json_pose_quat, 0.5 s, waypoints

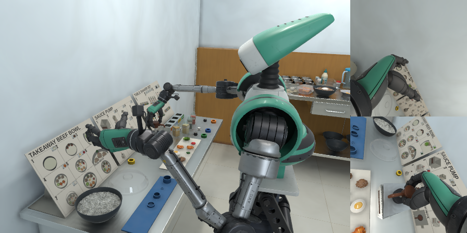R 550 -446 179, 0 0 -100, 66 75 0, 24, tips 16 26 124, 24 64 125, 6 65 125, -10 43 56, -22 42 51. L 478 248 471, 56 -83 10, -81 -51 28, 96, tips 15 12 123, 21 -106 124, 4 -106 125, -13 -107 122, -28 -104 102. Base. Camera 83 987 797, 22 -91 -35, -97 -24 1
{"right": {"position": [0.550, -0.446, 0.179], "rotation": [0.001, -0.352, -0.936, 0.001], "gripper": 0.024, "thumb": [0.016, 0.026, 0.124], "index": [0.024, 0.064, 0.125], "middle": [0.006, 0.065, 0.125], "ring": [-0.010, 0.043, 0.056], "little": [-0.022, 0.042, 0.051]}, "left": {"position": [0.478, 0.248, 0.471], "rotation": [0.438, 0.633, -0.227, 0.596], "gripper": 0.096, "thumb": [0.015, 0.012, 0.123], "index": [0.021, -0.106, 0.124], "middle": [0.004, -0.106, 0.125], "ring": [-0.013, -0.107, 0.122], "little": [-0.028, -0.104, 0.102]}, "base": [0.000, 0.000, 0.000]}

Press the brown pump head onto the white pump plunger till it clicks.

{"right": {"position": [0.550, -0.446, 0.182], "rotation": [0.001, -0.353, -0.936, 0.001], "gripper": 0.030, "thumb": [0.015, 0.022, 0.124], "index": [0.024, 0.068, 0.125], "middle": [0.006, 0.068, 0.125], "little": [-0.021, 0.042, 0.051]}}
